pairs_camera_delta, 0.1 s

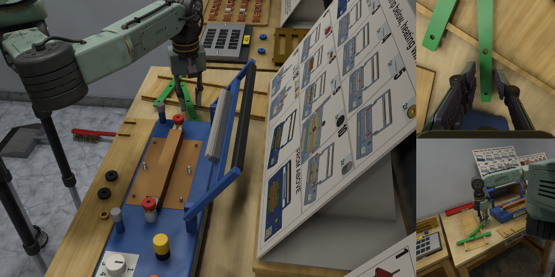R -47 -100 1078, 3 77 64, 97 -17 15, 30. Base. Camera 660, -4 -77 -64

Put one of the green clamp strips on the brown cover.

position x=+1 y=+5 z=+3 rotation rx=+0.0 ry=-0.3 rz=-0.3 | base forward=+0 left=+0 turn_left=+0.0
